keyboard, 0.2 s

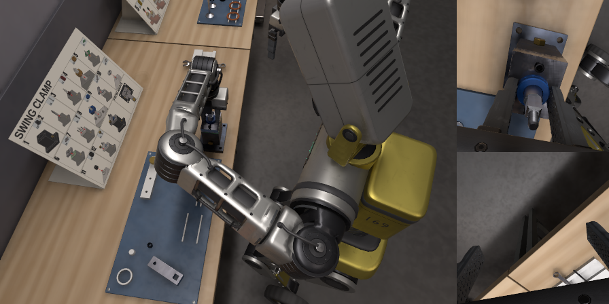R 151 664 764, 0 100 0, -65 0 -76, 110. L -75 786 580, 0 100 1, 99 0 -14, 33. Base. Camera 898, -2 87 50, 100 2 0

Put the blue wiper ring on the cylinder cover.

L> r9 x10
